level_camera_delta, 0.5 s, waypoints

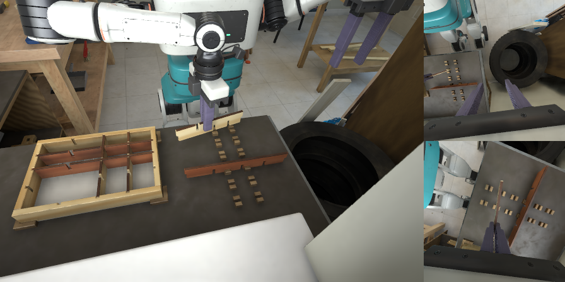R 7 458 465, 1 100 0, 42 0 -91, 5. L 352 277 529, 0 100 -1, 96 1 26, 63. Base. Camera 576, 4 75 66, 100 -5 0

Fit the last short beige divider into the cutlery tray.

R337499439500430501495 L500500500500500500500 B500500500
